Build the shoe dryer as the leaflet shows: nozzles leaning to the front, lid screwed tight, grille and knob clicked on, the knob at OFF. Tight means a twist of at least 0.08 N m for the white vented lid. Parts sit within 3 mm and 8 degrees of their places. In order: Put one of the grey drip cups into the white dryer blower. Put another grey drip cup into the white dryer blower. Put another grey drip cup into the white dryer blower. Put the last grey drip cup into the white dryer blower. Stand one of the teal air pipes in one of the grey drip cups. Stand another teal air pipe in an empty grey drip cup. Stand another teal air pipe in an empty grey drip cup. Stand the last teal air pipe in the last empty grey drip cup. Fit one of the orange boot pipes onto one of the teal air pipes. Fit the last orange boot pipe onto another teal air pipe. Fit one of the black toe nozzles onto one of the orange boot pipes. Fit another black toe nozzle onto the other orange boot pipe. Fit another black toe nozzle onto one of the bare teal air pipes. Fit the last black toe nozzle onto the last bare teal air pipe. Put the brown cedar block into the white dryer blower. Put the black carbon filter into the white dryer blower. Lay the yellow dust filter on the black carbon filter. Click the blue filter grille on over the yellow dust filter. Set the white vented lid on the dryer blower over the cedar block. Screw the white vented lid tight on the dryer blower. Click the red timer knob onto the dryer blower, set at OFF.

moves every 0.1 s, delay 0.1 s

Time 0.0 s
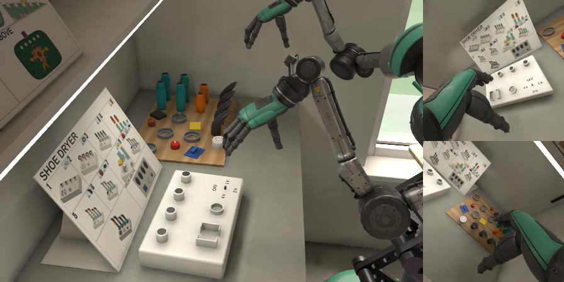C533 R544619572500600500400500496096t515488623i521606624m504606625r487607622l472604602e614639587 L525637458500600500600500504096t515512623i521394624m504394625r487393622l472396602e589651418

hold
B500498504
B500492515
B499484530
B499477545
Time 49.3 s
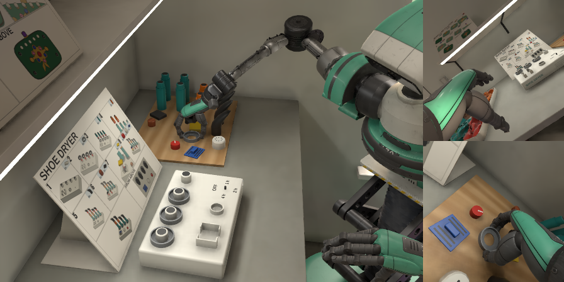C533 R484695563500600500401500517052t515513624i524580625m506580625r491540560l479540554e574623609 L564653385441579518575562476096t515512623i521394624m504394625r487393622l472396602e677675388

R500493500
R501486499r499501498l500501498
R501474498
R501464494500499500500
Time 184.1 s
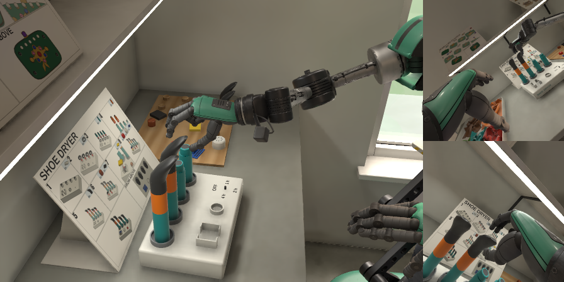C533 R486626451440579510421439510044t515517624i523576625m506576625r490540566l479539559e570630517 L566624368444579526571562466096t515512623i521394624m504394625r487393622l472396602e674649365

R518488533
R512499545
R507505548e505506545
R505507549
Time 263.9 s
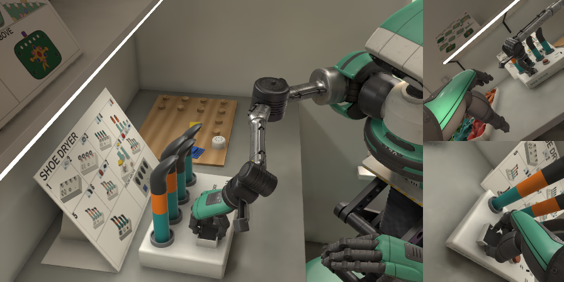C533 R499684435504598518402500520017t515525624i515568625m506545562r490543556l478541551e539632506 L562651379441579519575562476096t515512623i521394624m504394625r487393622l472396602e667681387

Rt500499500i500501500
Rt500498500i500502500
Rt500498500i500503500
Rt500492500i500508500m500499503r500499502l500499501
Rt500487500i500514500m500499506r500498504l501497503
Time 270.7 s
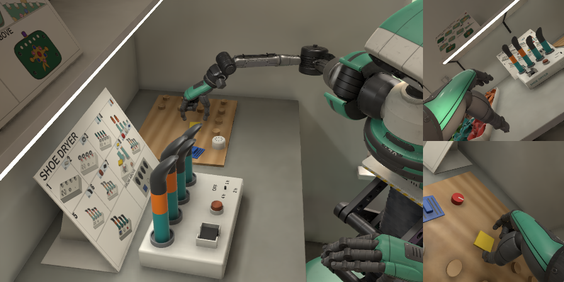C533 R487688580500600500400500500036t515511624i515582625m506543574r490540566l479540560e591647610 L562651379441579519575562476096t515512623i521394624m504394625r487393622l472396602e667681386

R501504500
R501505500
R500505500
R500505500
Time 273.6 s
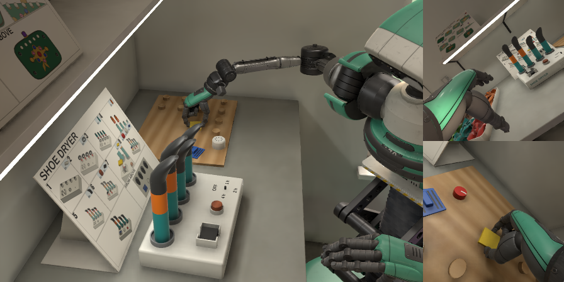C533 R487694580500600500400500500022t515521624i515571625m506543566r490540559l479540554e591647610 L562651379441579519575562476096t515512623i521394624m504394625r487393622l472396602e667681386

R501477499e500502500
R503470496m500501498r500501499l500501498e498503499
R507469488
R513474476
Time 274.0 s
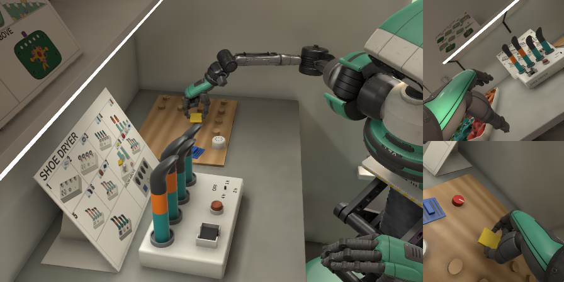C533 R488684579500600500400500500022t515521624i515571625m506544564r490542557l479541552e591648610 L562651379441579519575562476096t515512623i521394624m504394625r487393622l472396602e667681386

R519483466m500501499r499501499
R520488461
R520491460500501500500e495500499
R520492460e491500498
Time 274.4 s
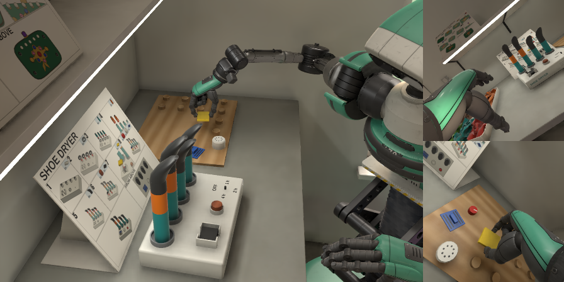C533 R495677565499600500400499500022t515521624i515571625m506545562r490542556l478542551e591646610 L562651379441579519575562476096t515512623i521394624m504394625r487393622l472396602e667681387

R520492459e487497497
R521492460e485494497
R521492461e483493496
R521493462500501499500e480493495
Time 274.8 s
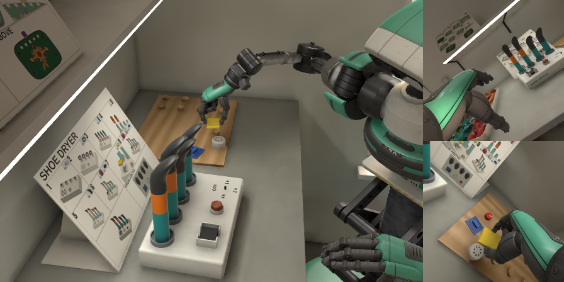C533 R504674548499600500400499501022t515521624i515571625m506545562r490542556l478542551e586645609 L562651379441579519575562476096t515512623i521394624m504394625r487393622l472396602e667681386

R520490462
R519492460
R517493458
R515494457500501500500
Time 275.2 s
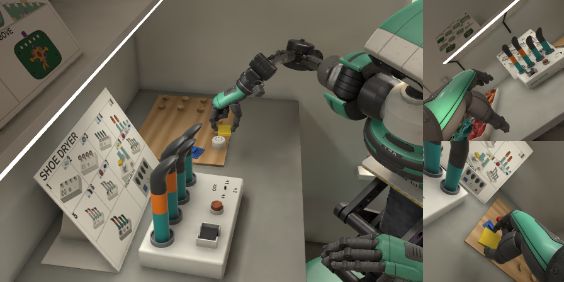C533 R511670531499600500400499502022t515521624i515571625m506545562r490542556l478542551e576641607 L562651379441579519575562476096t515512623i521394624m504394625r487393622l472396602e667681386

R512494457500502500500
R509495456500502499500
R506496455500502499500e459476464
R502498454500502500500e461475461
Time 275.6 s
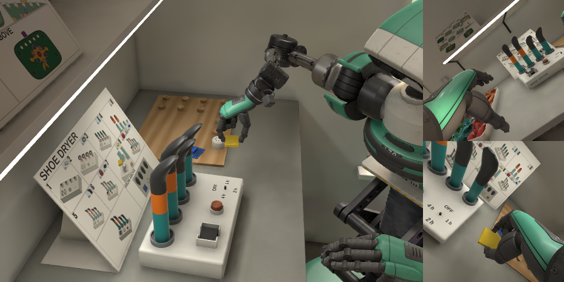C533 R516668512500600501400500504022t515521624i515571625m506545562r490542556l478542551e559633597 L562651379441579519575562476096t515512623i521394624m504394625r487393622l472396602e667681386

R499499455500502500500e465477457
R496502455500503500500e469483454
R493501453500503500500e473485452
R492500454499503500500e478487452
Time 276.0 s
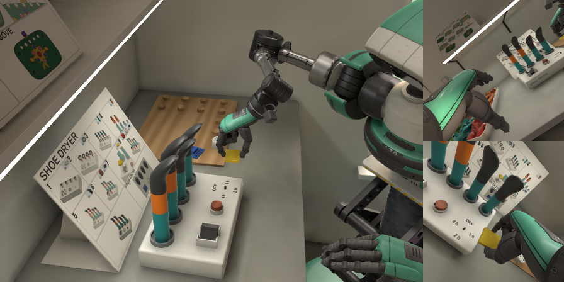C533 R515668493500600501400500509022t515521624i515571625m506545562r490542556l478542551e544624579 L562651379441579519575562476096t515512623i521394624m504394625r487393622l472396602e668681387

R493499455499503500500
R493499457499503501500
R492499456499503501500
R491500456500503500500
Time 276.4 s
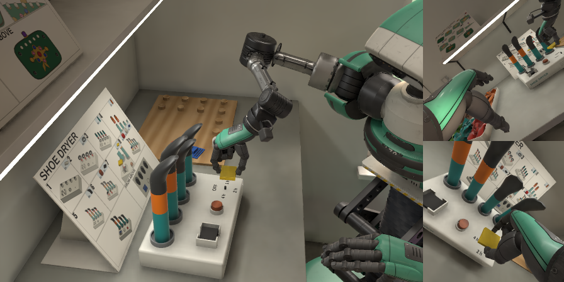C533 R511668474500600501401499513022t515521624i515571625m506545562r490542556l478542551e535619559 L562651379441579519575562476096t515512623i521394624m504394625r487393622l472396602e667681387

R490501455500503500500e496495452
R491501455499503501500
R492501455499503501500
R492501457499503501500
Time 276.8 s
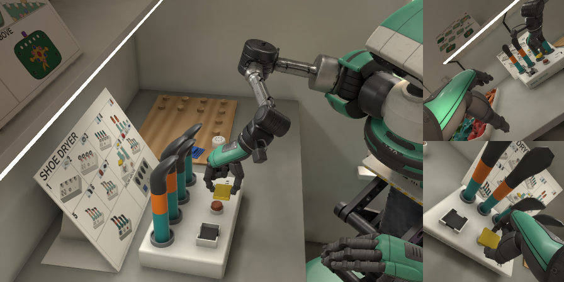C533 R507669455500600501402500518022t515521624i515571625m506545562r490542556l478542551e533618539 L562651379441579518575562476096t515512623i521394624m504394625r487393622l472396602e668680387

R491501460500503501500
R491502465
R492505471499502500500
R490510481
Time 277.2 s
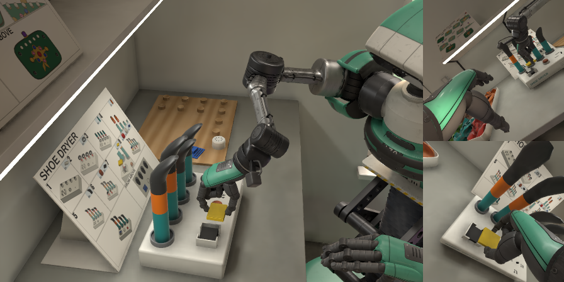C533 R503670439500600502402500522022t515521624i515571625m506545562r490542556l478542551e535619520 L562651379441579519575562476096t515512623i521394624m504394625r487393622l472396602e668680387

R488513491
R490514498e500504497
R493512501
R497509502
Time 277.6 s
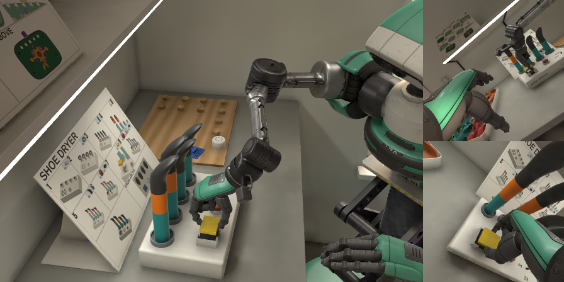C533 R499675435500600501403500523022t515521624i515571625m506545562r490542556l478542551e536622514 L562651379441579519575562476096t515512623i521394624m504394625r487393622l472396602e668681387

R499505501
R500502501
hold
hold
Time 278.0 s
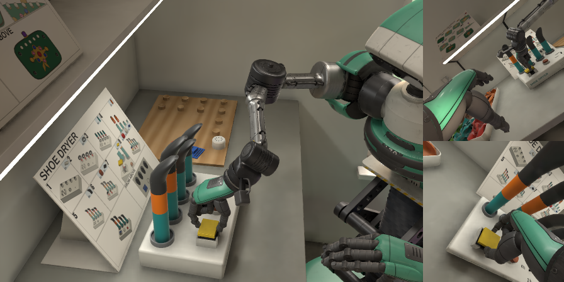C533 R499677435500600501403500523022t515521624i515571625m506545562r490542556l478542551e536623514 L562651379441579519575562476096t515512623i521394624m504394625r487393622l472396602e668681387

hold
R500500500
R501501500499498499500
R501502500498498499500
R500502500
hold
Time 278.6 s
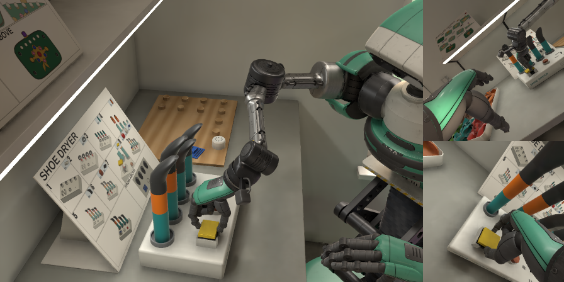C533 R499678435501600499402501521022t515521624i515571625m506545562r490542556l478542551e536623515 L562651379441579519575562476096t515512623i521394624m504394625r487393622l472396602e668681387

R500501500t500509499i502490498r500501500
hold
hold
hold
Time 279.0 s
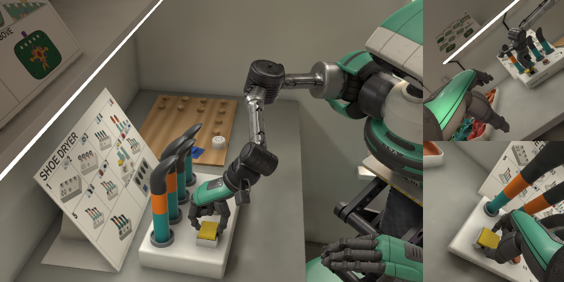C533 R499678435501600499402501521022t515521624i515571625m506545562r490543556l478542551e536624515 L562651379441579519575562476096t515512623i521394624m504394625r487393622l472396602e668681387

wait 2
R501500501
hold
R500501501
R500502500
R500502500
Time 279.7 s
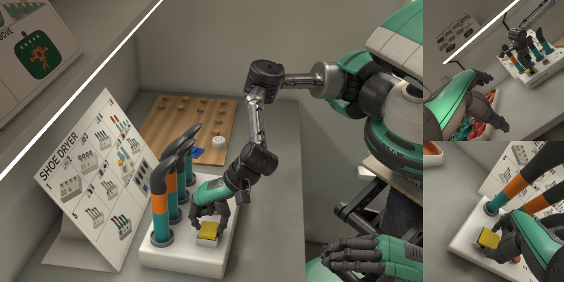C533 R499679435501600499402501521022t515521624i515571625m506545562r490543556l478542551e535624516 L562651379441579519575562476096t515512623i521394624m504394625r487393622l472396602e667681387

R500502500
R500502500
R500502500
R500502500
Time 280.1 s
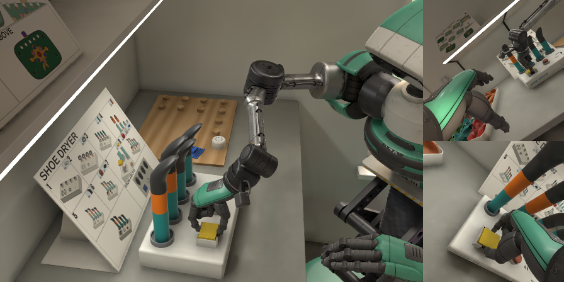C533 R499680435501600499402501521022t515521624i515571625m506545562r490543556l478542551e535624516 L562651379441579519575562476096t515512623i521394624m504394625r487393622l472396602e668681387

R500502500
R500502500
hold
hold
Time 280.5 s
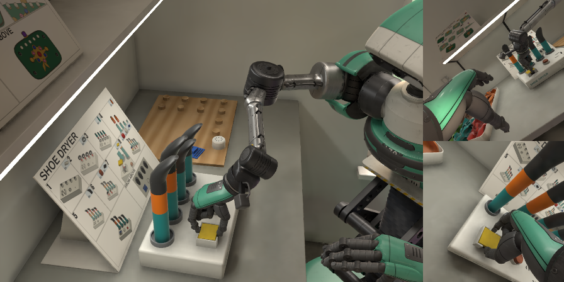C533 R499681435501600499402501521022t515521624i515571625m506545562r490543556l478542551e535625515 L562651379441579519575562476096t515512623i521394624m504394625r487393622l472396602e668681387

hold
Rt501506499i500494499
Rt500501500i500499500
Rt500499500i500501500
Rt500499500i501501500
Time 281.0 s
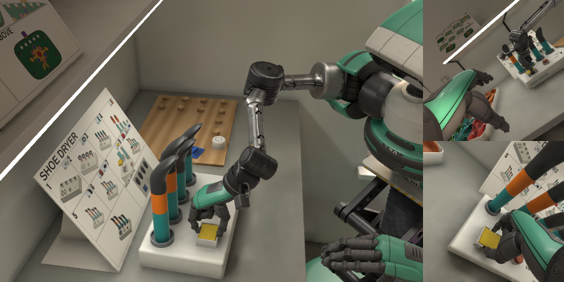C533 R499681435501600499402501521023t515520624i515571625m506545562r490543556l478542551e535625515 L562651379441579519575562476096t515512623i521394624m504394625r487393622l472396602e668681387

Rt500498500i500502500
Rt500497500i500502500
Rt500494500i500507500m500499503r500499502l500499501
Rm500499506r500500504l500498505
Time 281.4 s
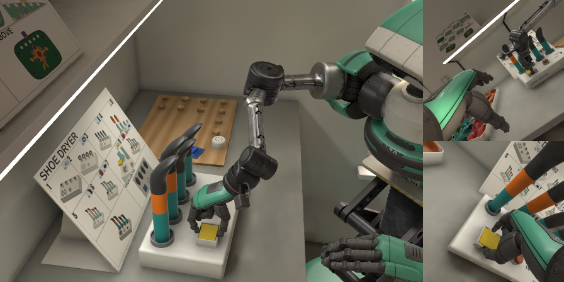C533 R499681435501600499402501521027t515518624i515574625m506545562r490543556l478542551e535625515 L562651379441579519575562476096t515512623i521394624m504394625r487393622l472396602e668681387

Ri500505500m500500507r500499504l500499504
Rm500500506l501498504
Rm500500505r500497504l501499504
Rm500499504r500498504l501499504
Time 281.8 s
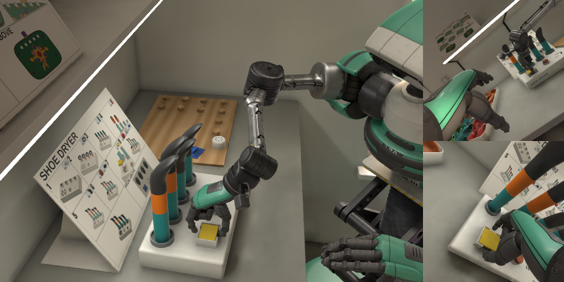C533 R499681435501600499402501521034t515513624i515580625m506545570r490542560l478540555e535625515 L562651379441579519575562476096t515512623i521394624m504394625r487393622l472396602e668681387

Rm500499503r500499504
hold
Rr500500502l500500501
R500499501
R500496500
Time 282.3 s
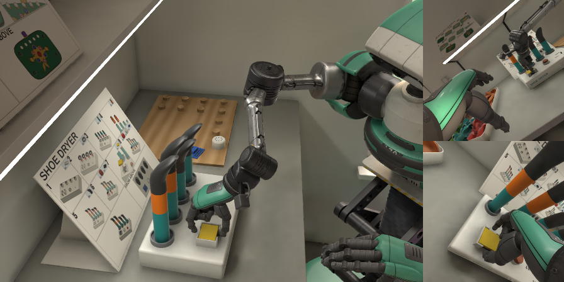C533 R499681435501600499402501521034t515513624i515580625m506543574r490540566l479539559e535625515 L562651379441579519575562476096t515512623i521394624m504394625r487393622l472396602e668681387

R500491500
R500483500
R502478504
R506478515
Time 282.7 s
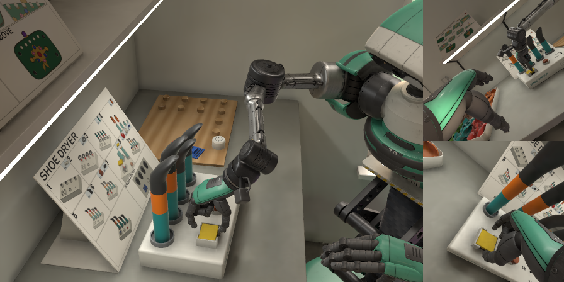C533 R499676435501600499402501521034t515513624i515580625m506543574r490540566l479539560e535624516 L562651379441579519575562476096t515512623i521394624m504394625r487393622l472396602e667681387

R510483527e494487527
R513488537e493488537
R516493543
R517493545
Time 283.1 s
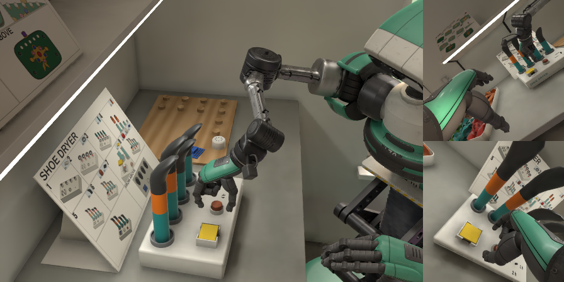C533 R503670447500600498402501521034t515513624i515580625m506543574r490540566l479539560e534619526 L562651379441579519575562476096t515512623i521394624m504394625r487393622l472396602e667681386

R517494546
R515495547
R513497548t500499500i499501500e504500546
R511498548e508499547
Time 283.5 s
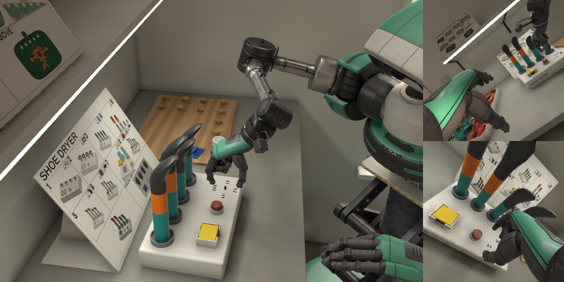C533 R510668466500600498402500521034t515513624i515580625m506543574r490540566l479539560e533619545 L562651379441579519575562476096t515512623i521394624m504394625r487393622l472396602e667681386

R510500549i500502500
R509500549t500499500
R509504550t500498500i500502500
R506502548
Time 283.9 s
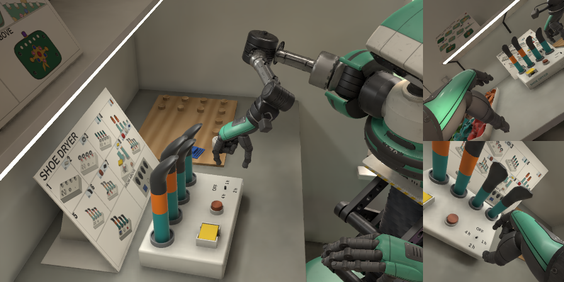C533 R515668487500600498402501521036t515512624i515582625m506543574r490540566l479539560e537620566 L562651379441579519575562476096t515512623i521394624m504394625r487393622l472396602e668680387

R504502548t500496500i500503500
R500502548501502500500i500503500
R494502547501503500500i500503500
R487504544501505500500t500494500i500506500
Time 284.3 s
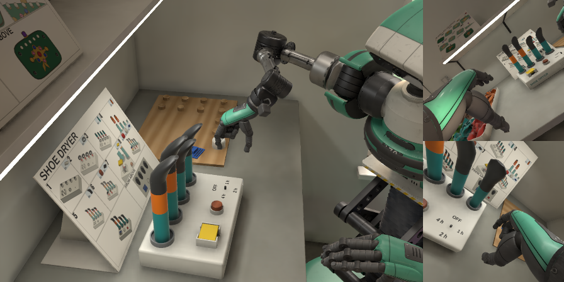C533 R516669507500600499403500522041t514508624i515585625m506543574r490540566l479539560e548626585 L562651379441579519575562476096t515512623i521394624m504394625r487393622l472396602e668681387

R480506541501506500500t500497500i500504500
R474508538501507500500t500492500i500508500
R469509537501508500500t500497500i500503500
R468509536501509500500t500492500i500507500
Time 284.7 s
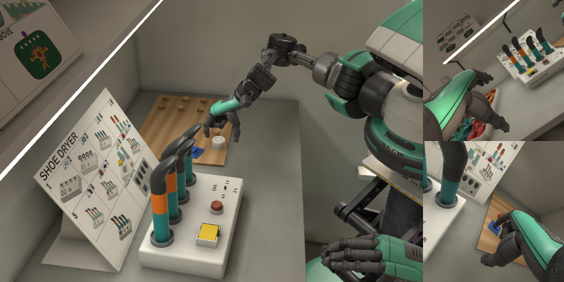C533 R507671524501600499405501531051t514502625i515592626m506543574r490540566l479539560e559632596 L562651379441579519575562476096t515512623i521394624m504394625r487393622l472396602e668681387

R468509535501509501500t500496500i500503500
R469511530500508501500t500491500i500508500
R473513524500506501500t500496500i500504500
R479515515t501493499i501507499
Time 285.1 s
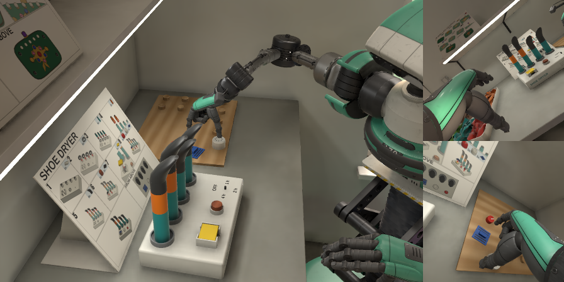C533 R494676538500600500409501542063t514494624i515599625m506543574r490540566l479539560e563634600 L562651379441579519575562476096t515512623i521394624m504394625r487393622l472396602e668681387

R485515508t501495499i501505499
R490512503500501501500
R494507501i500502499
hold
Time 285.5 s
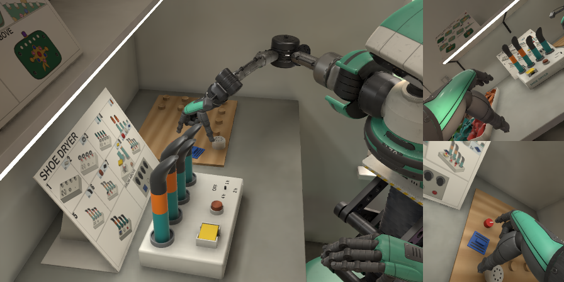C533 R488682541500600500410500544071t515488623i516605624m506543574r490540566l479539560e563635599 L562651379441579519575562476096t515512623i521394624m504394625r487393622l472396602e668681387

hold
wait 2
R500500500
Ri501500501m500500506
Ri504500501m499505524
